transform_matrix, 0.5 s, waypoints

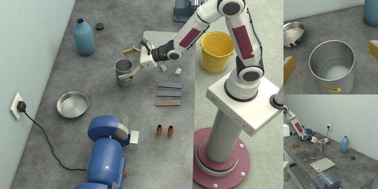R 449 -409 1007, 64 -61 -47, -69 -72 0, 144. Camera 995 461 2212, -35 -46 -82, -78 62 -2
matrix: 0.339 -0.690 0.639 0.449 -0.321 -0.723 -0.611 -0.409 0.884 0.003 -0.467 1.007; gripper: 0.144

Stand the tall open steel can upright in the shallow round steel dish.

matrix: 0.339 -0.691 0.638 0.449 -0.322 -0.723 -0.612 -0.409 0.884 0.002 -0.468 0.970
